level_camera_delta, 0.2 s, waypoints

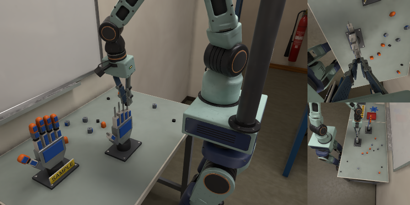R -102 426 798, 10 98 18, -88 0 48, 13. Base. Camera 644, 0 48 88, 100 -1 0

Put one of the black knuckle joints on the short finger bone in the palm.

R500518500500500500487 B500499500
